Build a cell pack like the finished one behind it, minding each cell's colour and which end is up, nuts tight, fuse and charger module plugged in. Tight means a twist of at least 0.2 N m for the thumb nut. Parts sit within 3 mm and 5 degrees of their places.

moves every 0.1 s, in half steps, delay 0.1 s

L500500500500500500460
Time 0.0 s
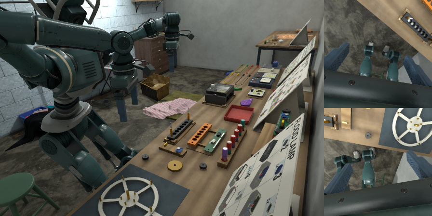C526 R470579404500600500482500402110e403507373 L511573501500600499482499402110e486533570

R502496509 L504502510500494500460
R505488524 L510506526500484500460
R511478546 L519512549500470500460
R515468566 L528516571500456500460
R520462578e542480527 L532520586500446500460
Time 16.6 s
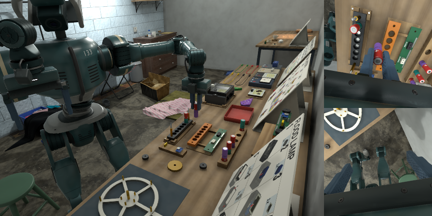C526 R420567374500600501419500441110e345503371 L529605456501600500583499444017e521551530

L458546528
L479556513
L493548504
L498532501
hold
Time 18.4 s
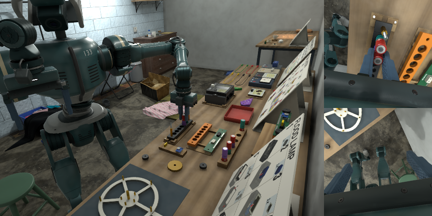C526 R420567374500600501419500441110e345503371 L519622463500600500583500444017e518553536

hold
L500500500499500498516
hold
L500500500500500500500
hold
L500490500
L498472501
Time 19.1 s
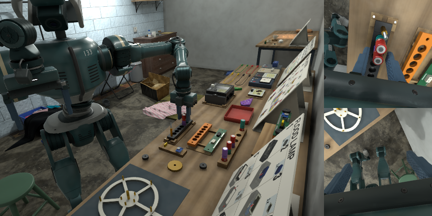C526 R420567374500600501419500441110e345503371 L519622463501600500583499444033e518553537

L509454498
L527442492
L555450484
L582474476
L601492470
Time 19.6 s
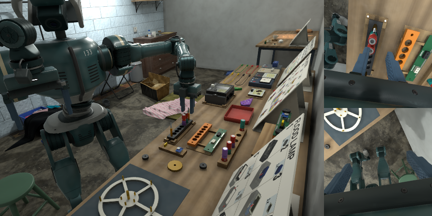C526 R420567374500600501419500441110e345503371 L525611461501600500583499444033e518552536

Re501500502 L608500469e523492451
L607500470
L606500469
L604502470
L606502469
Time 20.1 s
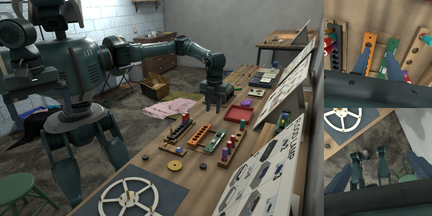C526 R420567374500600501419500441110e345503371 L553610454500600500583500444033e524551523

L601506470
L593516472
L574532478
L546550486
L523556493
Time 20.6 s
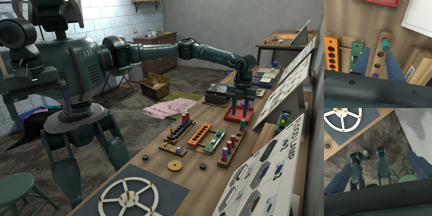C526 R420567374500600501419500441110e345503371 L577613446500600500583500444033e528552503

L509552498
L502536499
L500516500
hold
hold
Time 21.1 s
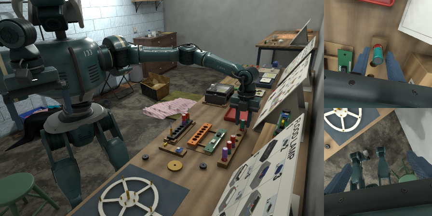C526 R420567374500600501419500441110e345503371 L580624445500600500583500444033e528556499

L500500500500500500467
hold
hold
hold
hold
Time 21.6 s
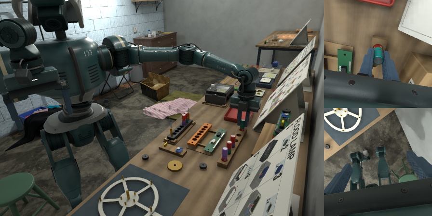C526 R420567374500600501419500441110e345503371 L580624445500600500583500444017e528556499

hold
L500490500
L500470500e501482504
L493448501e501472513
L480428501
L453432504
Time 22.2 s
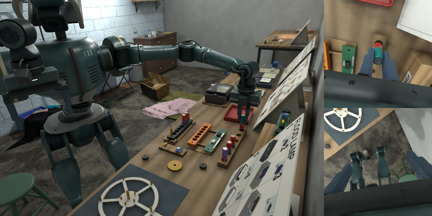C526 R420567374500600501419500441110e345504371 L579616445501600500583499444017e528553500

L419454510
L396476514
L387486514
L386492512
L386492512
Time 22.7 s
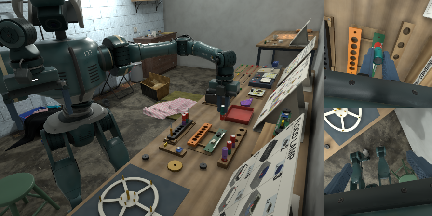C526 R420567374500600501419500441110e345503371 L555607448501600500583499444017e526549516

L387490514
L386488515
L389494522
L396504535
L417522538
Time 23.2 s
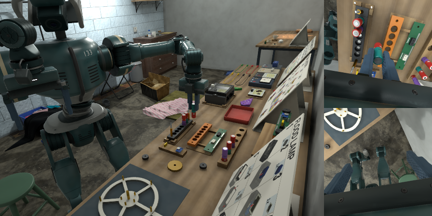C526 R420567374500600501419500441110e345503371 L526604452501600500583499444017e522550527

L446546529
L473558515
L490552506
L497536503
L500516500
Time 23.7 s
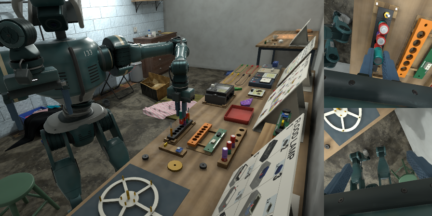C526 R420567374500600501419500441110e345503371 L516616458500600500583500444017e520552532

hold
hold
hold
L501504502
L503510503
L501516504
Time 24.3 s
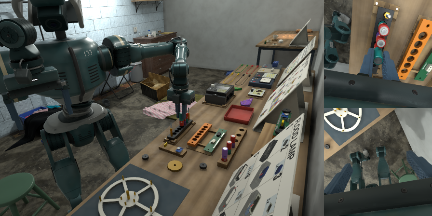C526 R420567374500600501419500441110e345503371 L516618458500600500583500444017e520553532

L500520503
L500520500
L500518500
L500510500
L500504500
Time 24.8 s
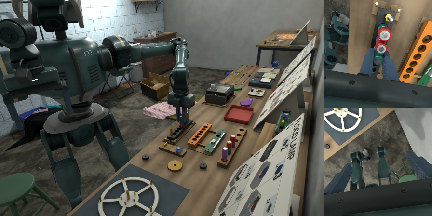C526 R420567374500600501419500441110e345503371 L516622458500600500583500444017e520553532

hold
hold
L500502500500500500516
hold
hold
hold
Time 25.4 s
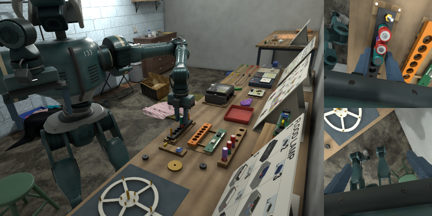C526 R420567374500600501419500441110e345503371 L516623458501600500583500444033e520553532

L500490500
L500470500
L506452489
L518440469
Re500502500 L532450443e523482448
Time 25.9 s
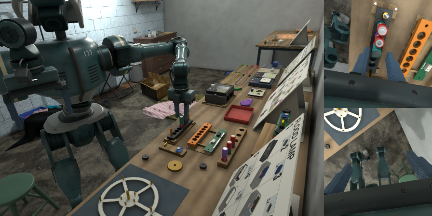C526 R420567374500600501419500441110e345503371 L517615457501600500583499444033e520553532

L545476418
L552494404
L552502401
L552500401
L553500400e508490400
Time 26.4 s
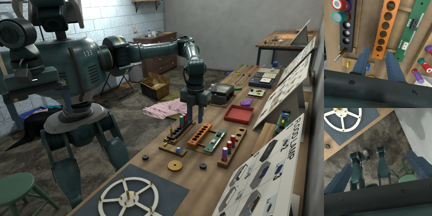C526 R420567374500600501419500441110e345503371 L530610434500600500583500444033e527549512

L553502400
L554498397
L552504401
L550514408
L540532428
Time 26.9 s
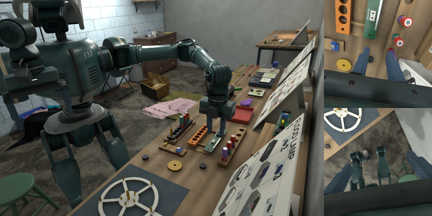C526 R420567374500600501419500441110e345504371 L544610408500600500583500444033e527549483

L526552454
L513562478
L505556493
L503538500
L500518500
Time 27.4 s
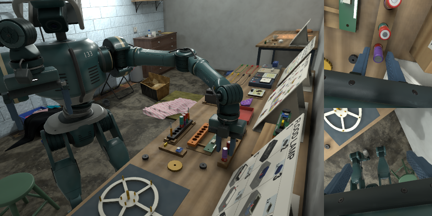C526 R420567374500600501419500441110e345504371 L549623399500600500583500444033e523555469

hold
L500500500
hold
hold
L500500500500500500467
hold
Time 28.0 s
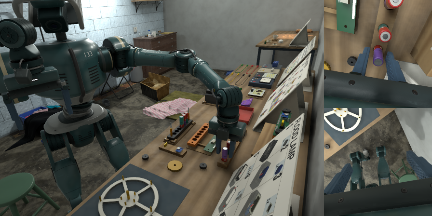C526 R420567374500600501419500441110e345504371 L549624399501600500583499444033e523556469

hold
hold
L500496500
L500480500
L498460501
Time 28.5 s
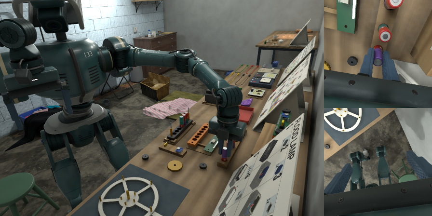C526 R420567374500600501419500441110e345504371 L549624399501600500583500444017e523556469

L494438511
L485426526
L469442556
L455466585
L448482599e518482612
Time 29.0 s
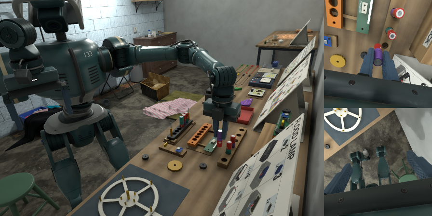C526 R420567374500600501419501441110e345504371 L544609408501600500583499444017e525549478

L447488600
L445492601
L443494603
L442492601
L441494597
